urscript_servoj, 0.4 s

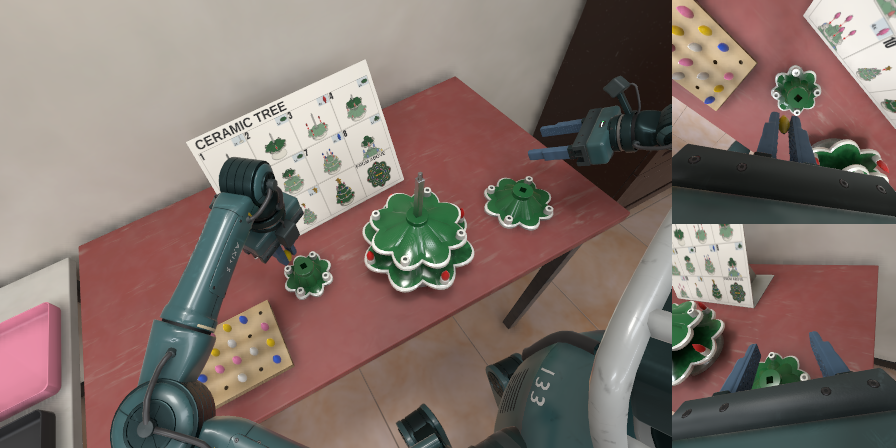R joints 109 93 -103 125 -91 37 4, 469 -311 949, 74 42 -53, 49 -87 0, 65. L joints 109 45 -96 88 -77 99 75, 499 249 952, -1 0 -100, 53 -85 -1, 14. Torso joints 259. Base. Camera 128 231 1518, 56 -13 -82, -43 -89 -15
servoj([1.9007, 1.6318, -1.7994, 2.1852, -1.5871, 0.6508, 0.0738]) # right
rq_move(105) # right
servoj([1.9111, 0.7890, -1.6690, 1.5289, -1.3354, 1.7303, 1.3087]) # left
rq_move(223) # left
set_torso([0.259])
set_base([0.000, 0.000, 0.0000])

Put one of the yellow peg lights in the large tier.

servoj([1.9008, 1.6319, -1.7996, 2.1845, -1.5854, 0.6503, 0.0720]) # right
servoj([1.9133, 0.5300, -1.6306, 1.3900, -1.2932, 1.7358, 1.4735]) # left
rq_move(233) # left
